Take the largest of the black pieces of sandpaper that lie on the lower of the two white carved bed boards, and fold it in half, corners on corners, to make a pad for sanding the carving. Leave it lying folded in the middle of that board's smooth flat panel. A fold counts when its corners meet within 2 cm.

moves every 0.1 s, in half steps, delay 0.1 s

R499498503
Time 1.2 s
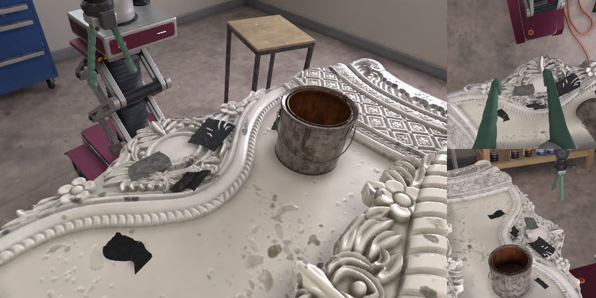C543 R434612432500600500573500568096e410484494

R508500503500492500500
R521506503500480500500
R533510504500468500500
R542512504500460500500
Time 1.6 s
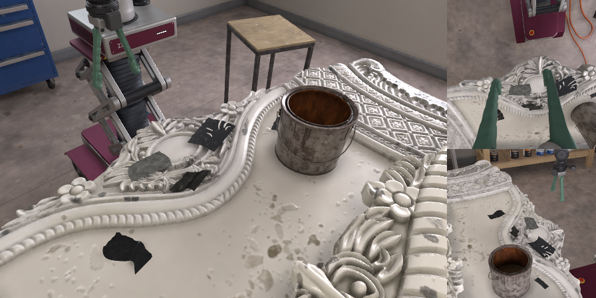C543 R438614432500600500564500577096e412485493

R549516505500454500500
R556518506499450498500
R563522505499446498500
R564524504500442500500
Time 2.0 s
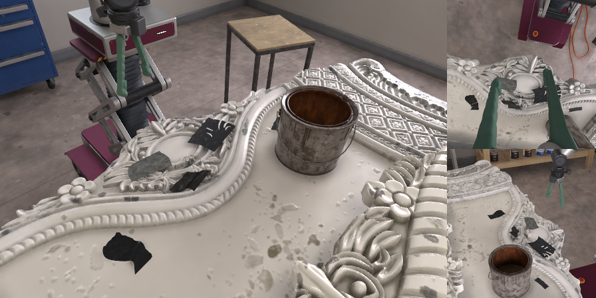C543 R450618433500600500531500595096e415489488

R567528505500440500500
R570530506499438498500
R570530506499438498500
R570532506499436498500
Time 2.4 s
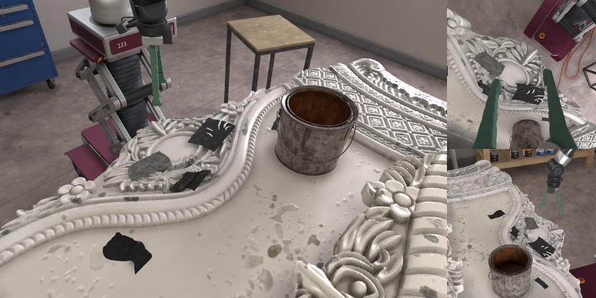C543 R466624433500600500485500599096e421495481

R570534506500438500500
R567536505500440500500
R565534506499442498500
R563534505499444498500
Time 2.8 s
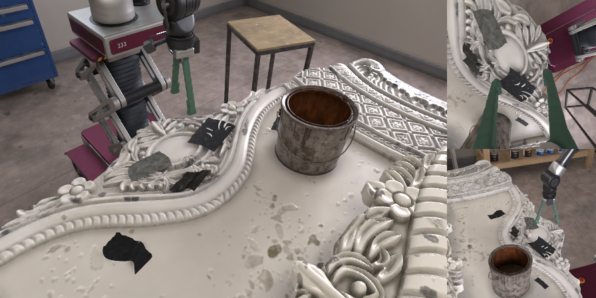C543 R481632434499600500443499582096e428504474

R556532506499448498500
R549530505499454498500
R545526505499460498500
R538524504499466498500
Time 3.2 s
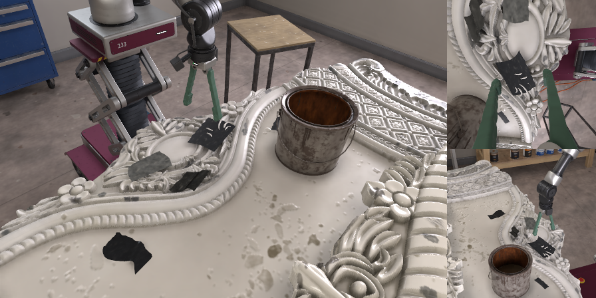C543 R491639435500600501420499559096e433511470

R524516504499478498500
R508504503
hold
hold
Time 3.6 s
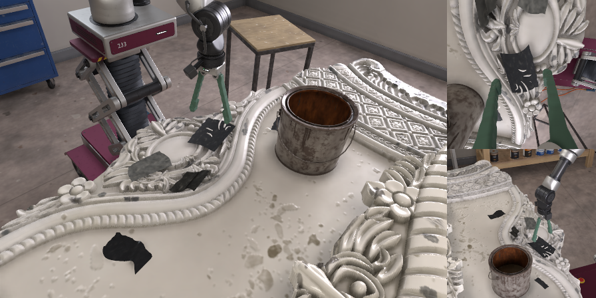C543 R496642435500600500412500548096e436515468

R498498501500500500500
hold
R499502503500498500488
R503518505498496501500
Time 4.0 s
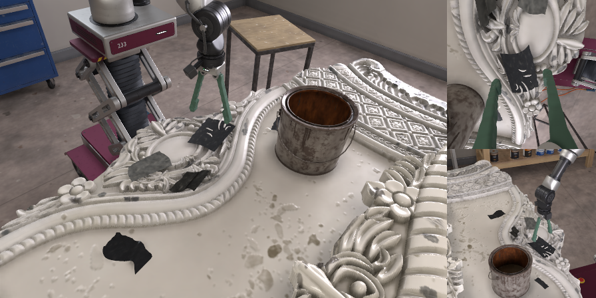C543 R496642435500600500412500548096e436516468

R505536506498494501500
R504548504500494500500
R502550504499496498500
R499540503
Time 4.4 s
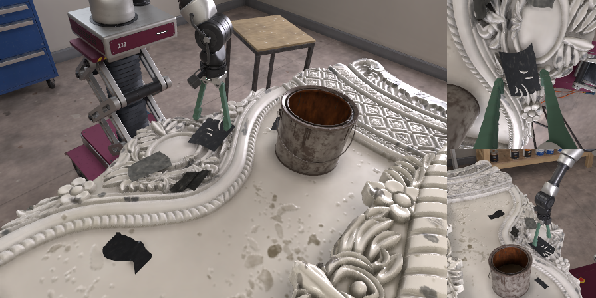C543 R497651435500600500410500544084e440522466

R499524503
R497510504
hold
hold
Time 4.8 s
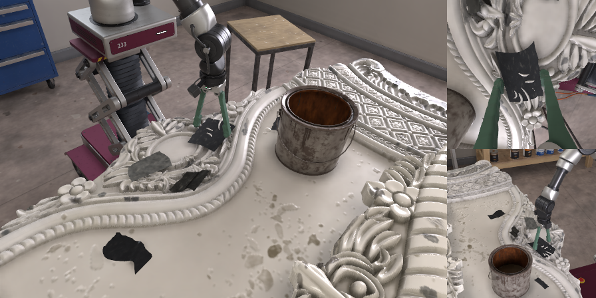C543 R497655436500600500410500544084e441524465

R498498501
R498500501
R498504501
R499506503
R499508503
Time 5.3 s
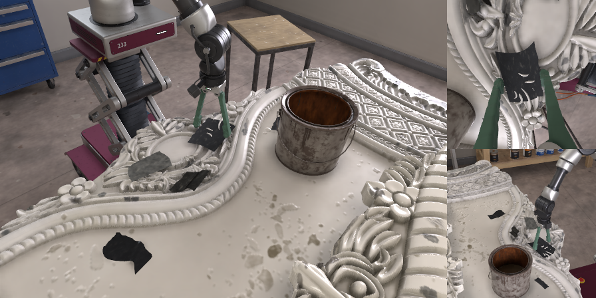C543 R497656436500600500410500544084e441524465

R498510501
R498510501
R499510503
R499510503
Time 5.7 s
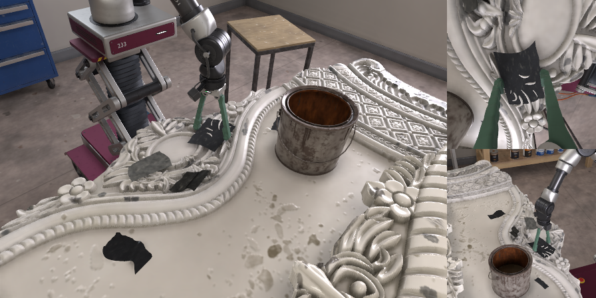C543 R497658435500600500410500544084e442526464

R497498504
hold
hold
hold
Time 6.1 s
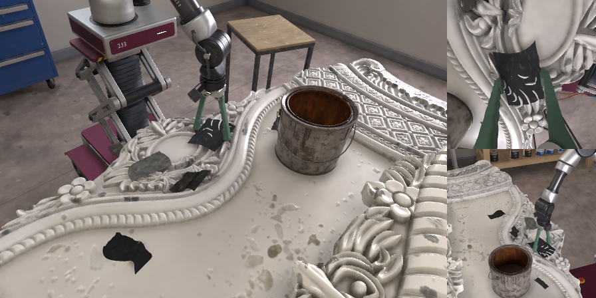C543 R497659436500600500410500544084e442526464

hold
hold
hold
R498502501
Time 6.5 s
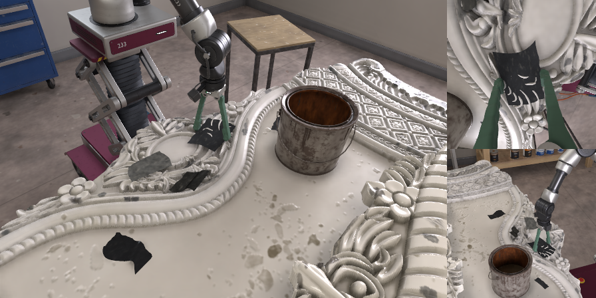C543 R497659436500600500410500544084e442526464

R498506501
R498510501
R498510501
R498510501
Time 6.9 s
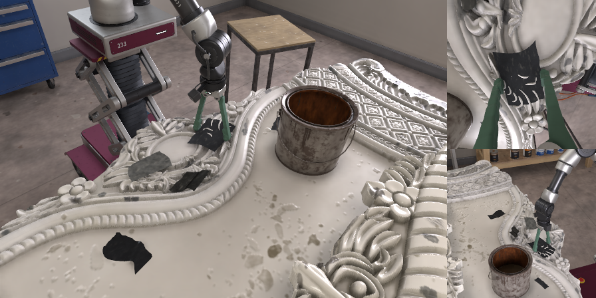C543 R497659436499600500410499545085e442527464

R498510501499498498489
hold
hold
hold
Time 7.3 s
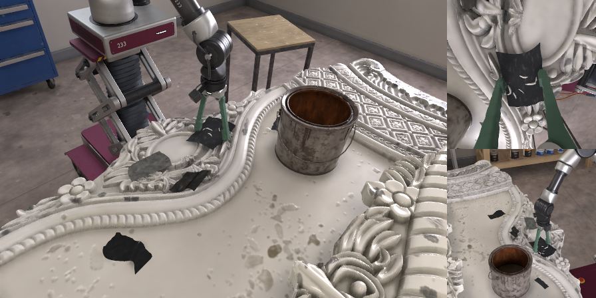C543 R497659436499600500410499544075e442527464

R496510502499500498490
hold
R497512499
hold
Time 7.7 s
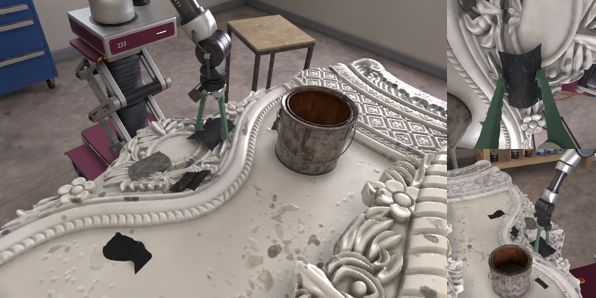C543 R497659436499600500410499544068e442526464

hold
R498498501500500500500
R499496498499502498514
R499492498499504498508
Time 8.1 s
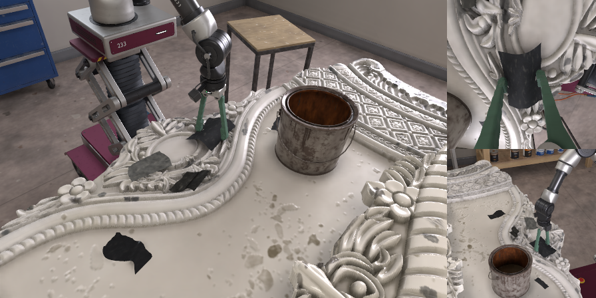C543 R497658436499600500410499544066e442526464

R496486502499506498509
R499482503499508498500
R498486501497508499500
R498490501
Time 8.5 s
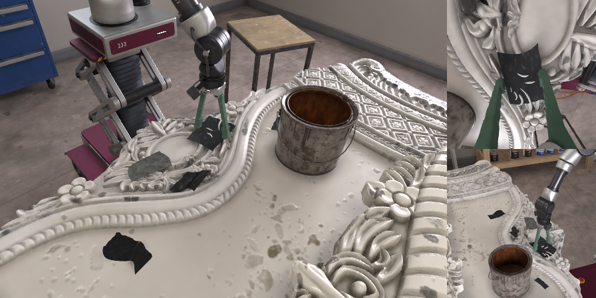C543 R497656436501600500412501548080e442524465

R499496503500502500500
hold
hold
hold
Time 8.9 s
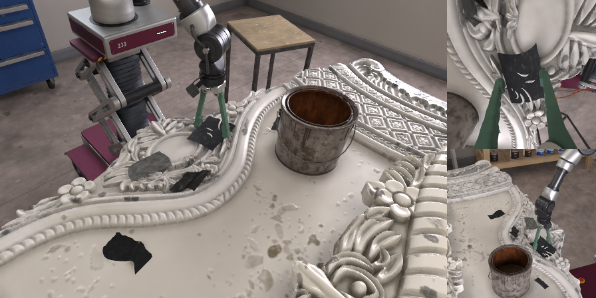C543 R497656435500600500413501550080e442523465

hold
hold
hold
R497496504
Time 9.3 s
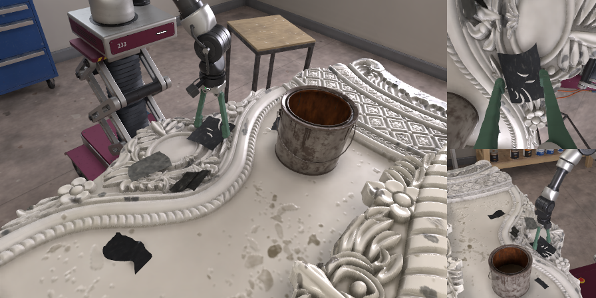C543 R497656436500600500413501550080e442523465

hold
hold
hold
R498500505
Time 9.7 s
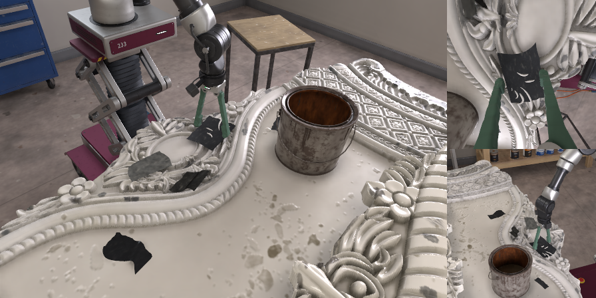C543 R497655436500600500413501550080e441523465

R497502508
R498506510500498500500
R499508507
R497510504
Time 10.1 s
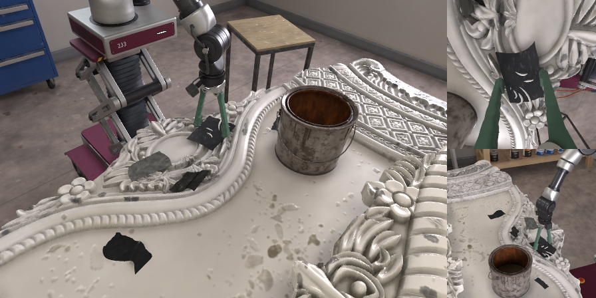C543 R497656437500600500413500549080e442524465

R498508501
R498508501
R498510501
R497498504
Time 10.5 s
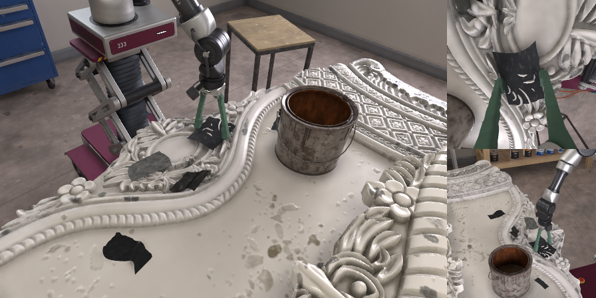C543 R497658437500600500413500549081e443525465

hold
hold
hold
R498498501
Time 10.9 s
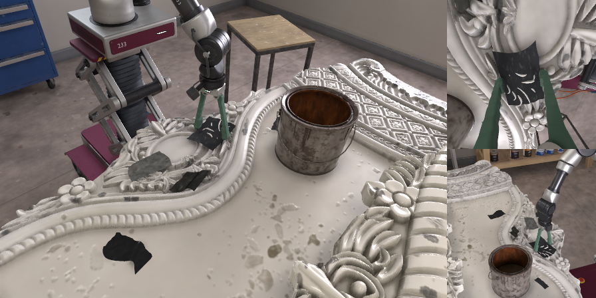C543 R497658437500600500413500549080e443525465

hold
hold
R498502501
R498506501
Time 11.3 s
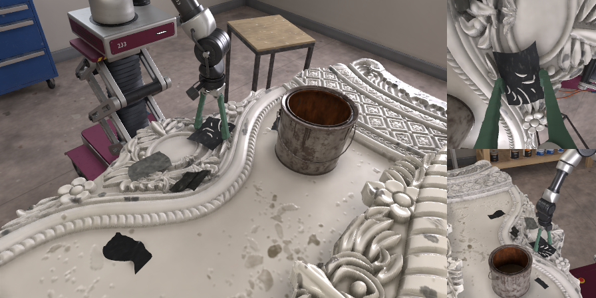C543 R497658437500600500413500549081e443525465

R498510501500500500500
R498512501
hold
R498510501499500498493
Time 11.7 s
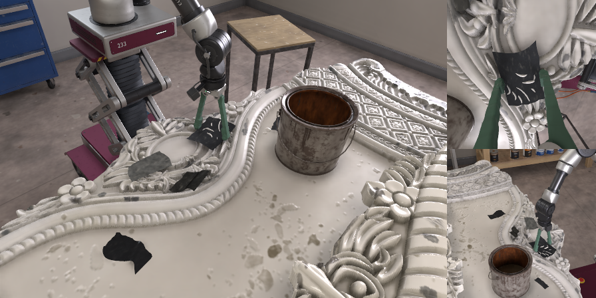C543 R497659437499600500413499549081e443526465

hold
R500510500498500496490
hold
R504512498497500495490
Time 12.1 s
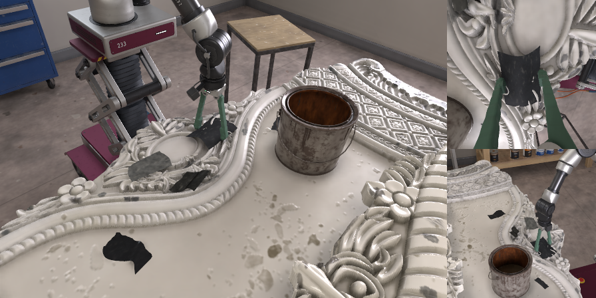C543 R496658437498600501413498549073e443526465

R502510499497500495490
R495510503499500498495
hold
hold
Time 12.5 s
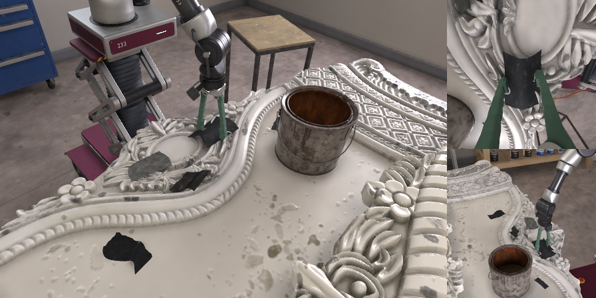C543 R497658437500600500413500549062e443525465

hold
R496498502
R498496501500500500508
R499490503
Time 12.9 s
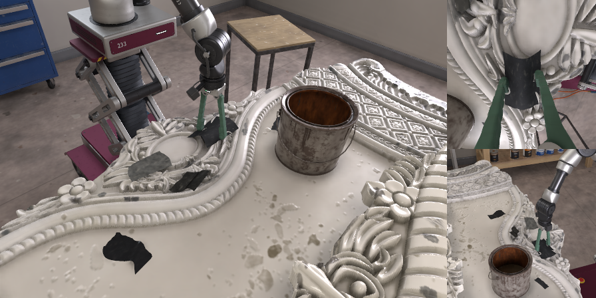C543 R496658437500600500413500549061e443525465

R500484504499502498512
R501482506499512498500
R504484509499522498504
R506490513500526500500
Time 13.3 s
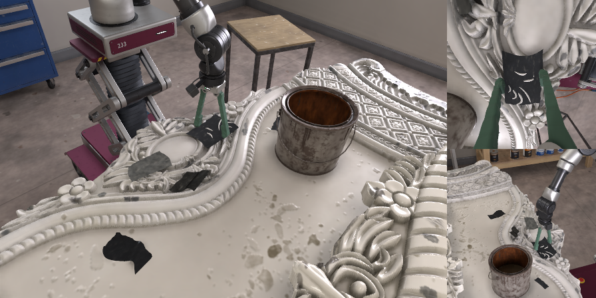C543 R497656437500600500416500554082e443522467

R504496512500522500500
R501498506500514500500
hold
hold
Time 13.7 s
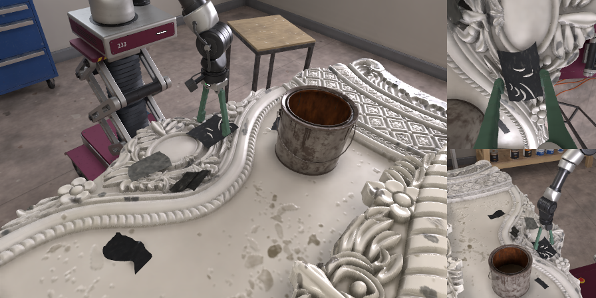C543 R498655439500600500424500565083e444521468

hold
R498502505
R499504507500502500500
R502506508
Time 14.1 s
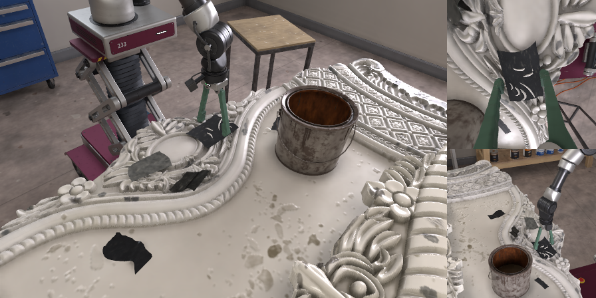C543 R498655439500600500424500565083e444521468

R500508504500502500500
R499510503
R499510503
R499510503
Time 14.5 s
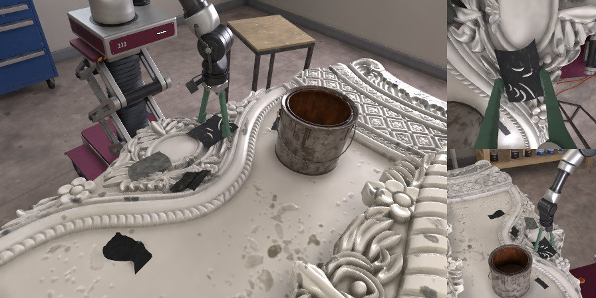C543 R498657440500600500425500566083e446523468

R498510501
R496510502
R497498504
hold
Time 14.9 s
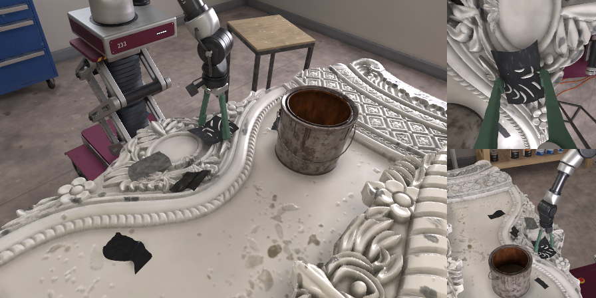C543 R498659440500600500425500566083e446524467

hold
hold
hold
hold
hold
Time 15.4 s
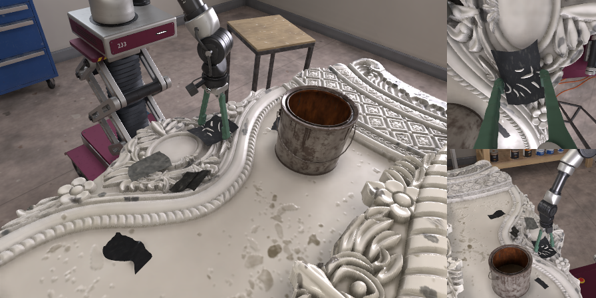C543 R498659440500600500425500566083e446524467

R498502501
R498506501
R499510503
R499512503
R497510504
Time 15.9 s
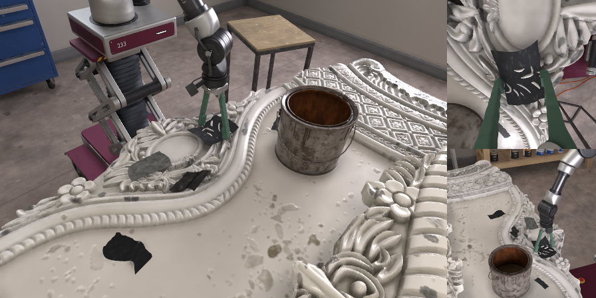C543 R498659440500600500425500566083e446524467

R496510504500500500495
R494510505
R493510508500500500491
R493512508
R495512507500500500494
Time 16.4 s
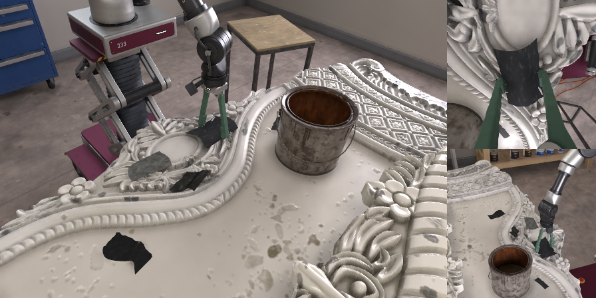C543 R498659440500600500425500566076e446523468

R493512508
R493512508500500500493
R491512509
R493512508502500499493
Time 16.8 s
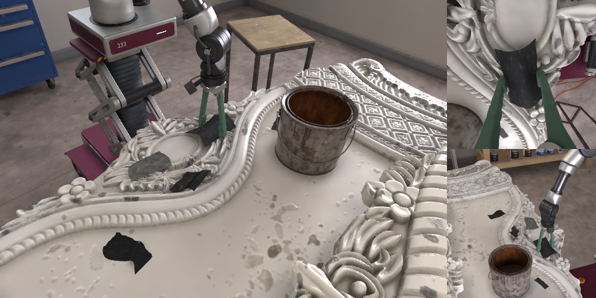C543 R497659441500600499425501566066e446522468

R492512506
R494512505
hold
hold
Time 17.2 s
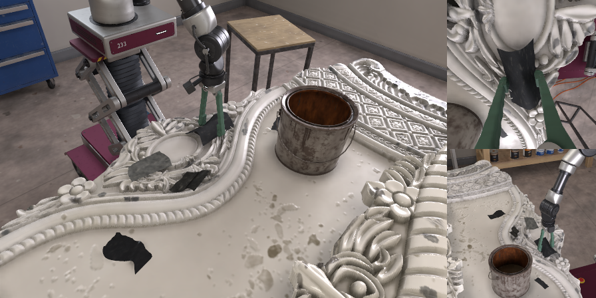C543 R496659442500600500425500566060e446522468

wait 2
R494510505
R493510508500500500492
R491512509
R491512509500500500490
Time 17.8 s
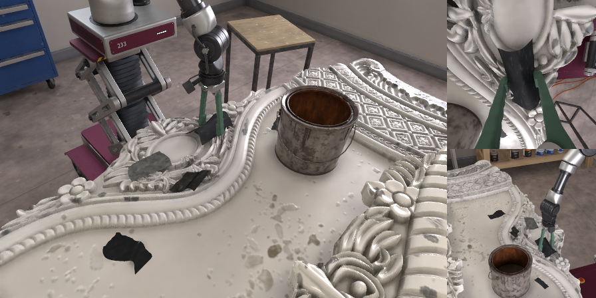C543 R496658442500600500425501566054e446522468

R492512506
R494512505500502500490
R494510505500502500490
R496510504500500500490
